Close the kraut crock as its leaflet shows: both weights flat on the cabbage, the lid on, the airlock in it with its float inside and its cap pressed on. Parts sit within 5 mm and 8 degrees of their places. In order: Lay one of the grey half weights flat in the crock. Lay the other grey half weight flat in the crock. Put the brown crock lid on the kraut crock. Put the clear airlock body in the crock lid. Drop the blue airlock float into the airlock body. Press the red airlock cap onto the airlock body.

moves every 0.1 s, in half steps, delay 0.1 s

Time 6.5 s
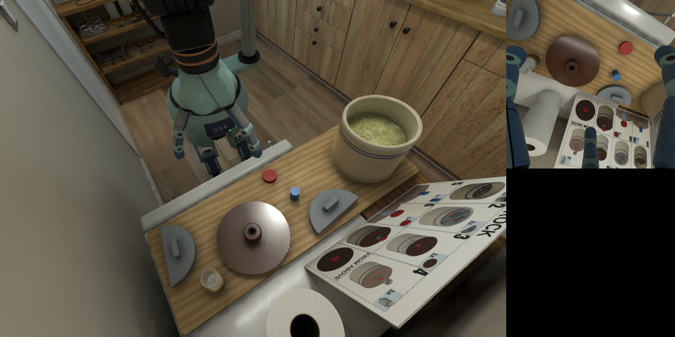C556 R483582328500600500588500547142t500418647i571541647m429541647e463503411

hold
hold
hold
hold
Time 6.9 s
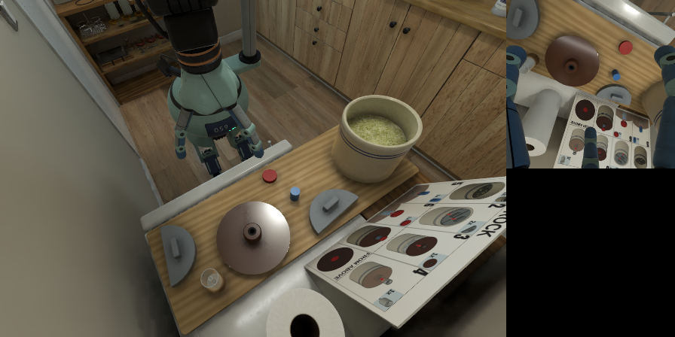C556 R484582328500600500588500547142t500418647i571541647m429541647e463503411

hold
hold
hold
hold
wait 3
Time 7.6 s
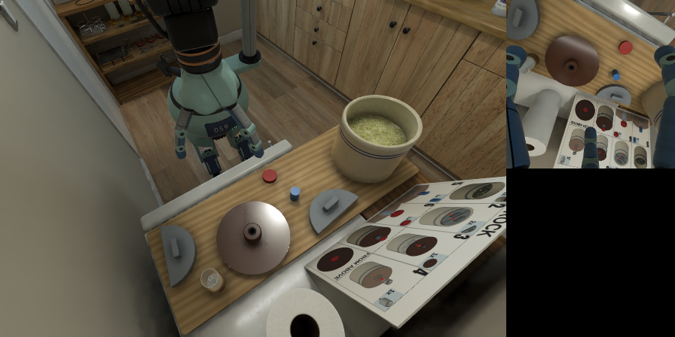C556 R484582328500600500588500547142t500418647i571541647m429541647e463503411

hold
B499499500
B498497500
B497496500
B497496500
B500500500
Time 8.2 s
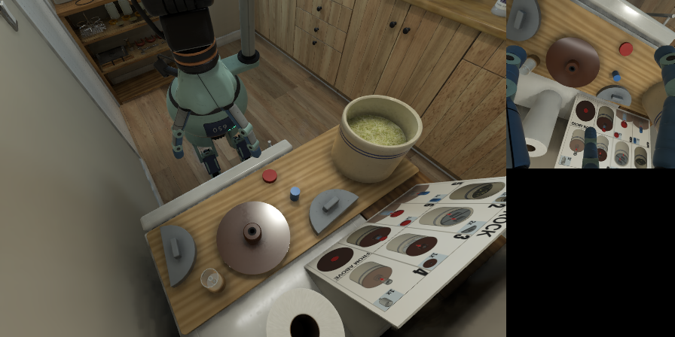C556 R482582329500600500588500547142t500418647i571541647m429541647e461503411

R499504498t500504501i495497502m505497502
R498508493t500502500i498499500m502499500
R485514486t500505502i493496503m507496503
R473520478500502500500t500500499i500500499m500500499
